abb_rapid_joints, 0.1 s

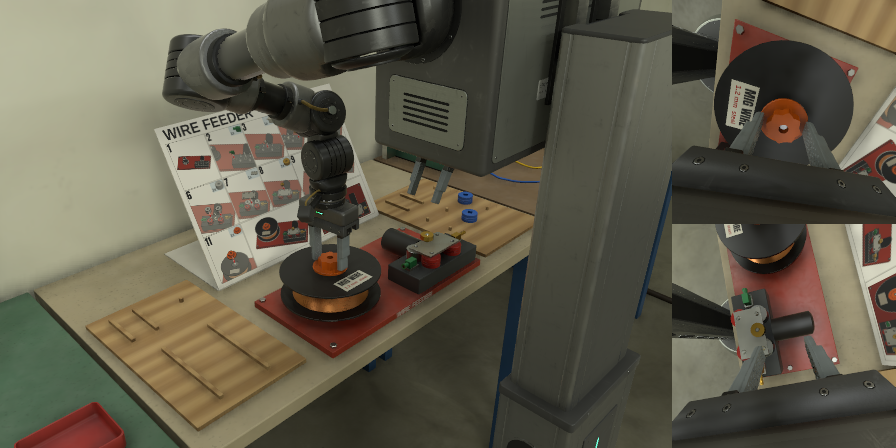R joints 75 54 -121 117 -31 -9 -131, 367 -238 159, -1 45 -89, 100 2 0, 56. L joints 73 3 -117 101 -65 -22 -76, 363 50 116, 0 0 -100, 99 11 0, 55. Torso joints 940. Base. Camera -414 755 731, 65 -61 -46, -69 -73 -1
T_ROB_R: MoveAbsJ [75.3,53.5,-121.2,116.7,-31.0,-9.3,-131.0], vmax, fine, tool0;
T_ROB_R: g_MoveTo 55.5;
T_ROB_L: MoveAbsJ [72.6,3.1,-117.4,101.0,-65.2,-22.1,-76.4], vmax, fine, tool0;
T_ROB_L: g_MoveTo 55.2;
Set_torso [939.5];
Set_base [0.0,0.0,0.0];

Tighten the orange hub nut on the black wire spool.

T_ROB_R: MoveAbsJ [75.5,53.6,-121.2,116.8,-31.1,-9.2,-130.9], vmax, fine, tool0;
T_ROB_L: MoveAbsJ [70.4,4.3,-113.8,100.8,-68.5,-23.5,-46.6], vmax, fine, tool0;
Set_torso [938.5];
